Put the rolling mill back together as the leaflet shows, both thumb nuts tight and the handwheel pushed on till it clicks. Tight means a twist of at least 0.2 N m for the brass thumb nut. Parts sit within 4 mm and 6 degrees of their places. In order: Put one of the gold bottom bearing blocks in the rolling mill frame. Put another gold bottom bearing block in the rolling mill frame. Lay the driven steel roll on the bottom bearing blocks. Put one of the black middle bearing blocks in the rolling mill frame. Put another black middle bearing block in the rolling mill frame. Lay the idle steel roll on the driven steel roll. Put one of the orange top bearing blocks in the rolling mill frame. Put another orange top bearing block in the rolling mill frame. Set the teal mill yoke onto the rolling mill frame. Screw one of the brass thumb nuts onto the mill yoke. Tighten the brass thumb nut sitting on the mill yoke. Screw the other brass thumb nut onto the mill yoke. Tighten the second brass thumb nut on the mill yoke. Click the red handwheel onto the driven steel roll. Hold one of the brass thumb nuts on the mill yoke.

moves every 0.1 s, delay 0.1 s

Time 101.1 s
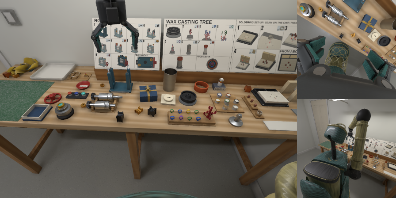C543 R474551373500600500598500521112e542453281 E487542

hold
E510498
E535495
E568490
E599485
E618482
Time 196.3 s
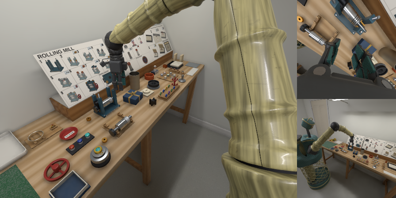C536 R465597420499600500510500600046e544487347 E474535

R542510512500483500500
R541515513500483500500e538515511
R541517514500483499500e537517511
R542518514500483499500
R542518513500482500500
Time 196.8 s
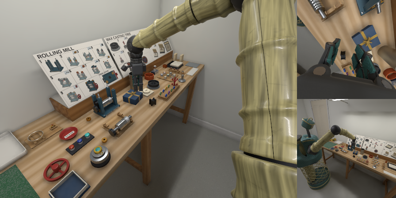C536 R488605427500600500476500597046e565494352 E474535

R541518512500483500500
R538519512500485500500
R527522509500489499500
R516525504500493499500
R506526500500496500500
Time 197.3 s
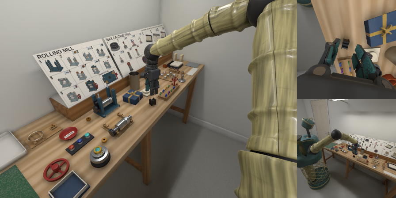C536 R507616433500600500451500587046e581503355 E474535

R501524499e500511508
R500517499e499508506
R499509499e499503503
R499502499e499501501
Re499500500
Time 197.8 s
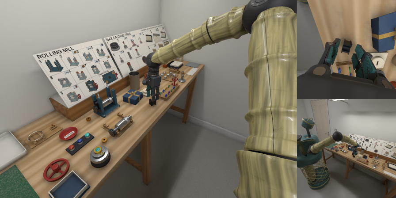C536 R509626433500600499449500586046e582508359 E474535

R500500500
hold
hold
hold
R499501499
R500504500
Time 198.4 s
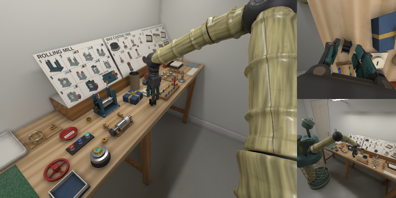C536 R509626433500600500449500586046e582508359 E474535

R500510500
R500514500
R500511500
R500505499
R500501499
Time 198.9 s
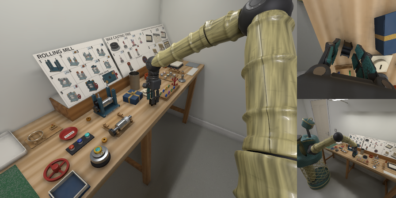C536 R509631433500600499449500586046e581510360 E474535

R499500499
R499500500500500500469
hold
hold
hold
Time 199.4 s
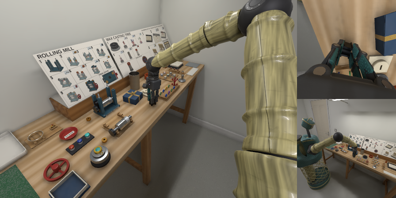C536 R509631433500600500449500586026e581510361 E474535

hold
hold
R499496500
R499490500
R497475500e503492494
R494463500e503487490
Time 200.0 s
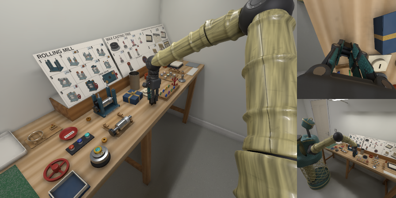C536 R509629433500600499449500586026e581509360 E474535

R490458499500503499500e498484489
R486461498500506499500
R480471496500511500500
R475479494500515500500
R472482493500516500500
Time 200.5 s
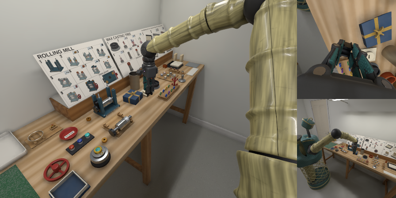C536 R501610432500600500460500592026e578501355 E474535

R471483492500517500500
R472484492500518500500
R472484492500518500500
R472484492500518500500
R471483492500517500500e476489493
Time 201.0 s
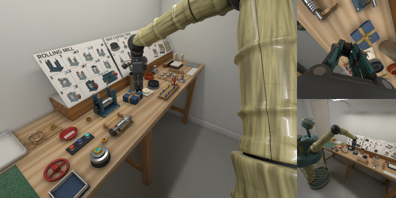C536 R485601428500600500493500600026e563493351 E474535

R471483492500517500500e476490493
R472484493500518500500e474490491
R472484492500518500500
R471483492500517500500
R470485495500516500500
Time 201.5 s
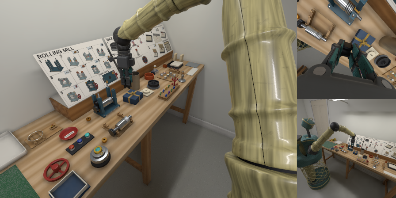C536 R470593424500600500527500596026e549487346 E474535

R469489500500515500500
R465494508501513500500
R462498514501511500500
R464501516500509500500
R471504515500507501500
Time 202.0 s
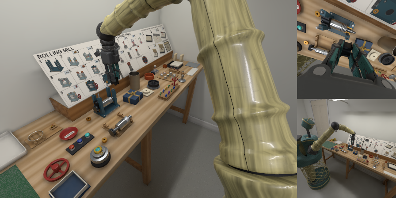C536 R451589428501600500550500586026e530488345 E474535

R482509511501504501500
R491513505501502500500
R497515502
R499514500
R500510500
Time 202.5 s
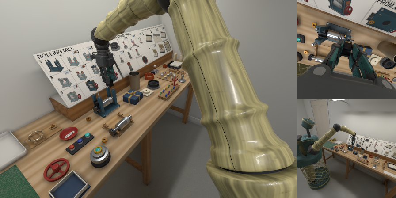C536 R444596432501600500555500583026e520495349 E474535

R500505500
hold
R500499499
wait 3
R499500499
R500501499
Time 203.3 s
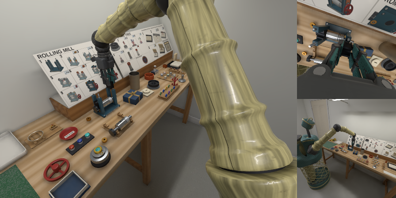C536 R444598432500600500555500583026e519496350 E474535

R500503499
R500503499
R500503499
R500504499
R500504499
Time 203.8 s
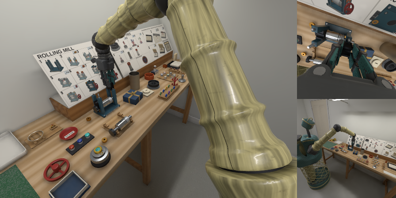C536 R443600432500600500555500583026e519496350 E474535

R500503499
hold
hold
hold
R500500499e504502503
R500502499e504503504
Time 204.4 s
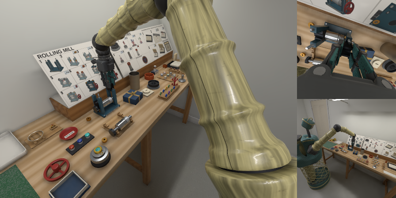C536 R443601432500600500555500583026e519496351 E474535

R500507500e500503503
R500512500
R500516499
R500518499
R500519499
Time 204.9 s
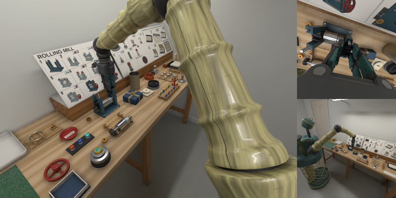C536 R444607432500600500555500583026e519499353 E474535

R500519499
R500517499
R500513499
R500508499
R500503499
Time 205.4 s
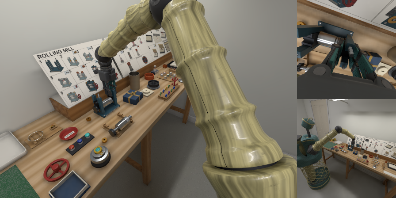C536 R443617432500600500555500583026e517503355 E474535

R500500499
R500500499500500500500
hold
hold
R500500499500500500514
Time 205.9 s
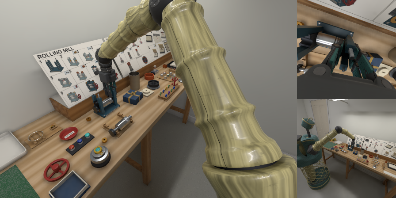C536 R443618432500600500556500583026e517503355 E474535

hold
R500501499
hold
hold
hold
